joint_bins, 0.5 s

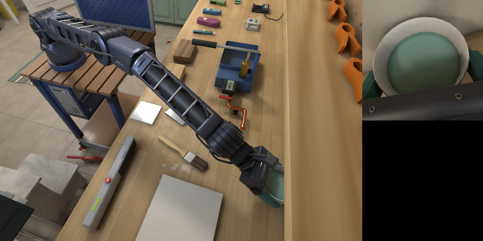R joints -68 75 -12 28 46 28 140, 604 1037 63, 14 81 -56, 99 -17 0, 97. Camera 872 833 637, -58 -19 -79, -30 95 -1

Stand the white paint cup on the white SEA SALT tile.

128 124 127 130 127 130 130 195
